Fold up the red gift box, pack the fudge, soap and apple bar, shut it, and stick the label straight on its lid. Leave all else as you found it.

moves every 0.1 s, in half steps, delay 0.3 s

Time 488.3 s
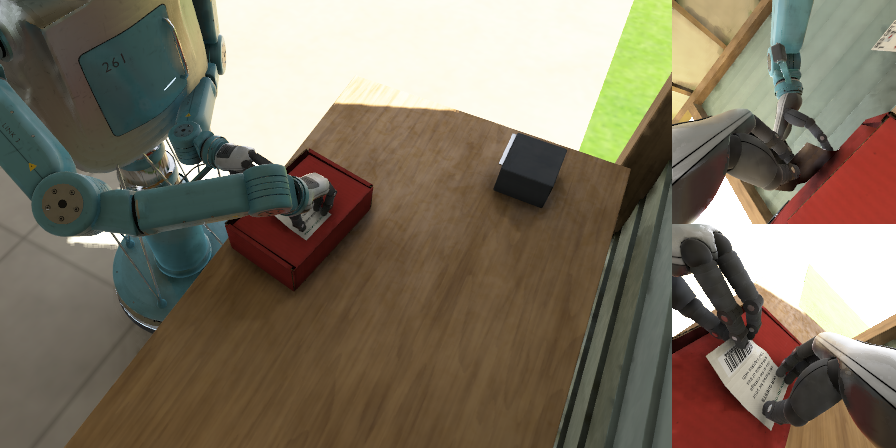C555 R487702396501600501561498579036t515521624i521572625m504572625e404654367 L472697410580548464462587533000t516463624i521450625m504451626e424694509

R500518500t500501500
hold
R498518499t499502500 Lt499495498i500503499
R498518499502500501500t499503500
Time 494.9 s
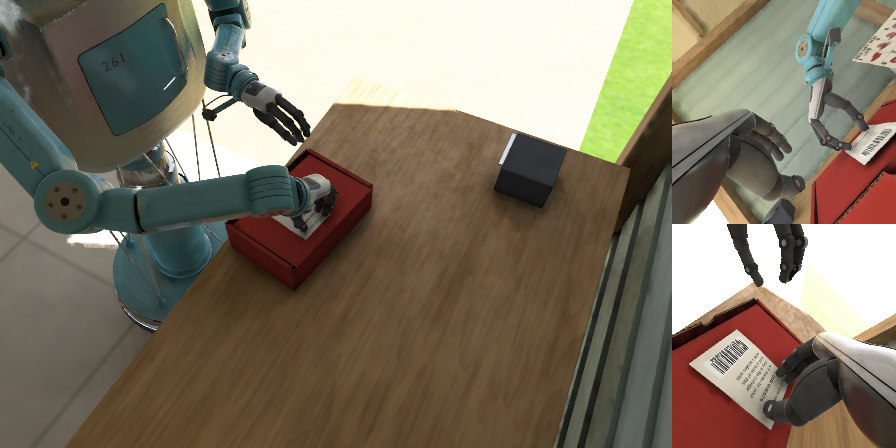C555 R488703397501600501561498579036t515522624i521572625m504573625e405654368 L482687437563563454459577549034t515477624i521429625m504429625e438687544

L578494556493506506500
L575498548493504506500
L547500528494502504500
L518500508
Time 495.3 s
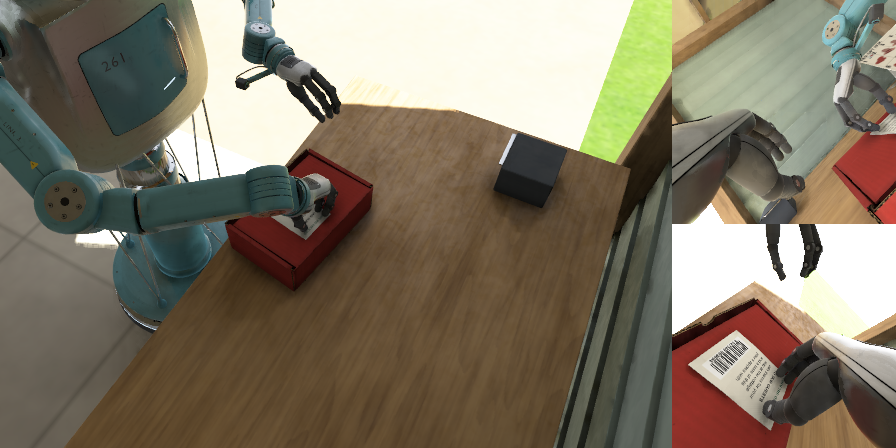C555 R488703397501600501561498579036t515522624i521572625m504573626e405654368 L496685451554565447458576550034t515477624i521429625m504429625e450672561

hold
Rm499499500
R496516498t501496500
R496506498
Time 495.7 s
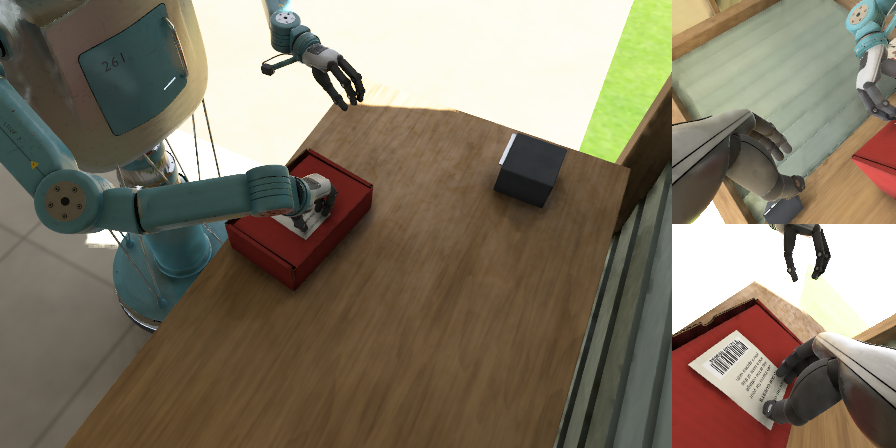C555 R488703397501600501561498579036t515522624i521572625m505573625e405654368 L507684457551564443457577548034t515477624i521429625m504429625e453666566

R494496499
R487486505
R477480516t500501500
R468492523t500502500
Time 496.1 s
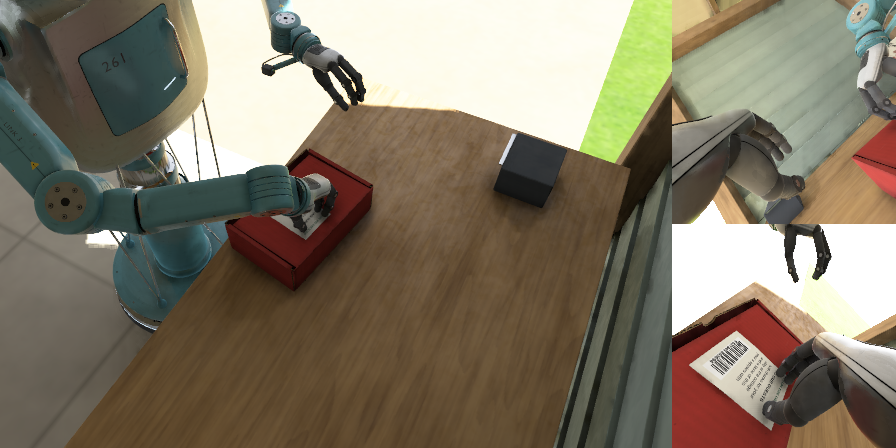C555 R487703397501600501561499579037t515520624i521572625m504572625e405654368 L507684457552564443457577548034t515477624i521429625m504429625e453666566

R464506525t499503500
R475514517
R490516508
R498516504
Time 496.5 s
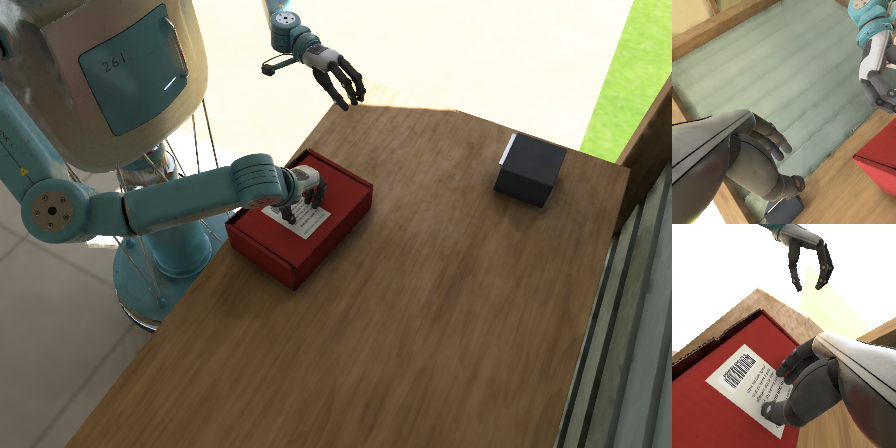C555 R482701400501600501561498579037t516520624i521572625m504572625e400655365 L507684457552564443457577548034t515477624i521429625m504429625e453666566

R502514501
R500512500
R500512500 L500502500
hold
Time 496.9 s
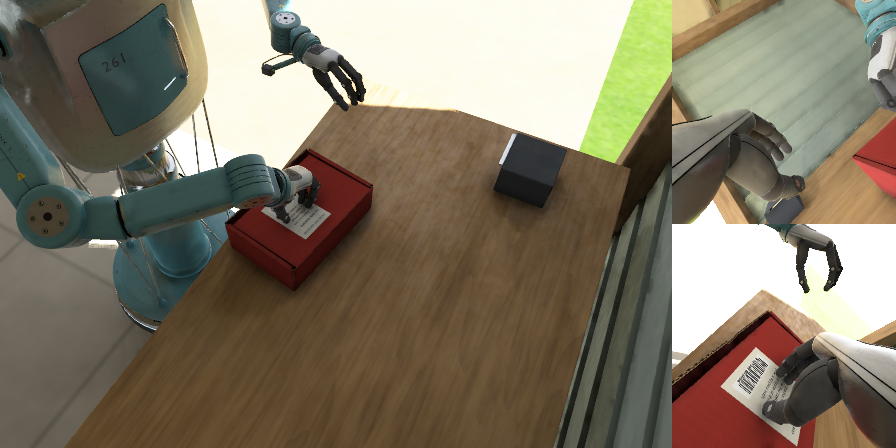C555 R480703402501600502561498579036t515521624i521572625m504572625e398658365 L507684457552564443457577548034t515477624i521429625m504429625e453666566

hold
hold
R500500500e499496493
R497488501t500502500
R487480509
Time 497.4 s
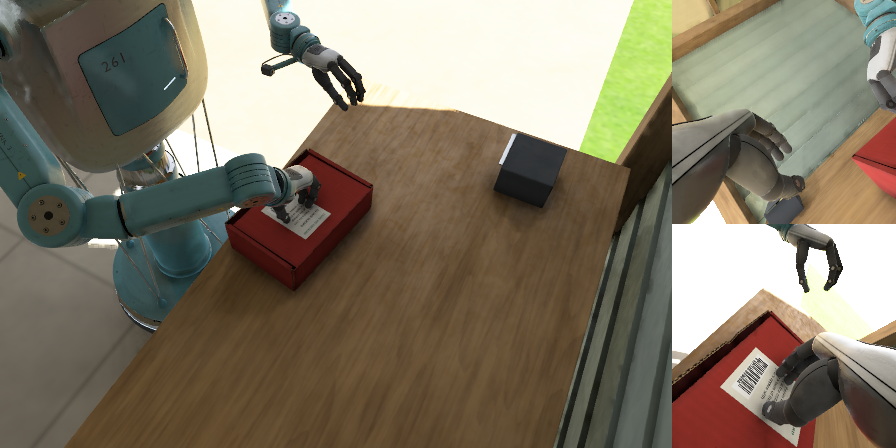C555 R480703402501600501561499579037t515520624i521572625m504572625e398658365 L507684457552564443457577548034t515477624i521429625m504429625e452666566

R475480521t501500500
R468496527t500499500
R469510525
R480518515
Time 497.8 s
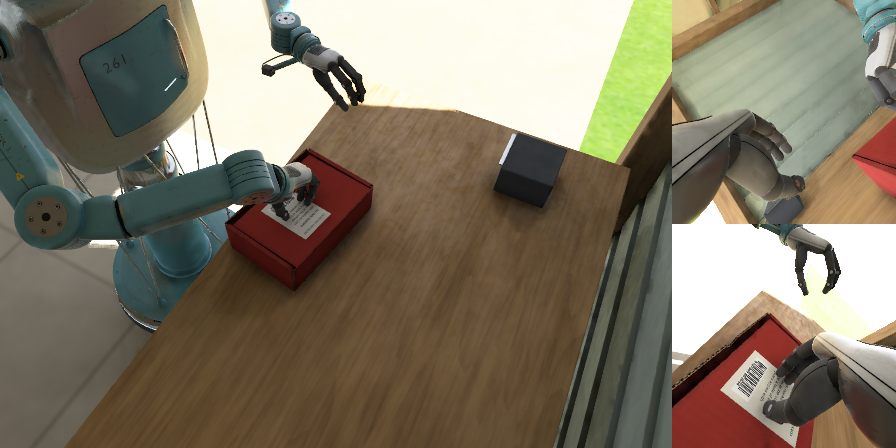C555 R479701403501600501561498579035t515522624i521572625m504572625e397657363 L507684457552564443457577548034t515477624i521429625m504429625e453666566

R493518506
R499518502
R500514500
R500512500t500501500
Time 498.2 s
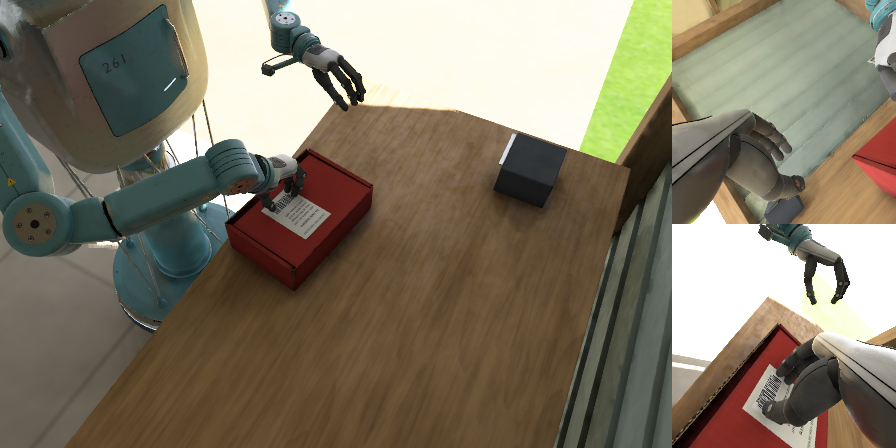C555 R473702408501600501561498579036t515521624i521572625m504572625e393659362 L507684457552564443457577548034t515477624i521429625m504429625e453666566

hold
hold
R498504499
R498496499m500501500
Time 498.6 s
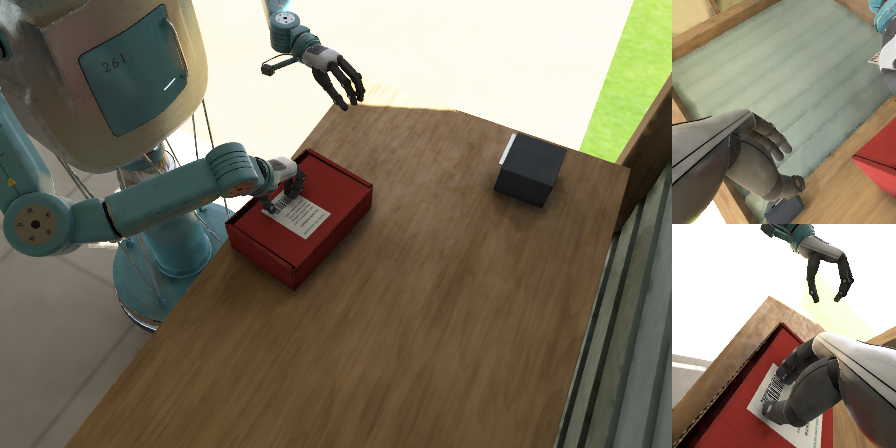C555 R472704408501600501561498579036t515520624i521572625m504572625e393660362 L507684457552564443457577548034t515477624i521429625m504429625e453666566

R498488499
R498482499
R500488500
hold
